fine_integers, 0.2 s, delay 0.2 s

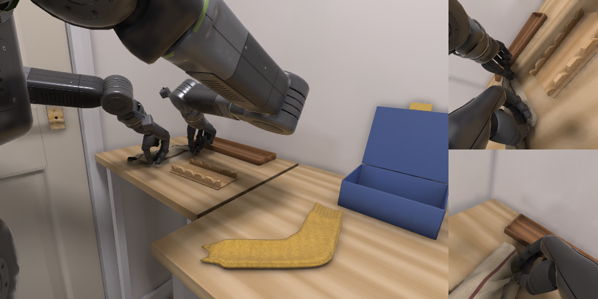R 564 -372 21, 19 18 -97, 68 -73 0, 6, tips 15 37 124, 24 60 126, 6 57 125, -10 40 66, -22 39 58. L 469 -243 21, 21 14 -97, -57 82 0, 5, tips 16 -37 124, 24 -58 125, 6 -56 125, -10 -41 64, -21 -39 59. Base. Camera -242 -285 273, 93 -22 -30, -22 -97 3
56390,-37243,2115,-28161,-11037,-3744,613,1458,3741,12432,2412,5989,12638,627,5718,12509,-986,4046,6582,-2150,3949,5800,46852,-24320,2073,-8676,27584,1073,453,1558,-3725,12418,2393,-5803,12542,639,-5552,12526,-981,-4071,6357,-2131,-3901,5940,0,0,0

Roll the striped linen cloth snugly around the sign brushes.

56567,-37514,2124,-28162,-11038,-3745,1452,1456,3122,12430,2379,6230,12540,623,6248,12503,-1002,4042,6540,-2122,3949,5896,46722,-24118,2095,-8677,27583,1072,1362,1524,-3156,12425,2394,-6202,12547,640,-6227,12521,-981,-4069,6588,-2089,-3904,5913,8,-2,-3
